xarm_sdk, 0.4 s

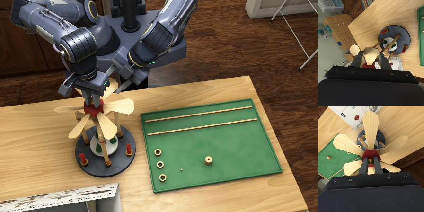R 560 -167 297, 1 0 -100, -50 -86 -1, 17. L 485 -105 280, -2 -64 -77, 47 67 -57, 49. Base. Camera 1182 -77 1082, -59 10 -80, 16 99 1
right.set_servo_cartesian([560.2, -167.1, 296.8, -179.6, -0.3, -30.3])
right.set_gripper_position(130)
left.set_servo_cartesian([485.2, -104.7, 279.6, -143.3, 16.7, 156.9])
left.set_gripper_position(376)
base.move(0.0, 0.0, 0.0)

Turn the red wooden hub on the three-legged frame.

right.set_servo_cartesian([559.9, -167.0, 296.3, -179.6, -0.1, -30.3])
right.set_gripper_position(0)
left.set_servo_cartesian([485.6, -104.9, 279.2, -143.3, 16.7, 156.9])
left.set_gripper_position(492)
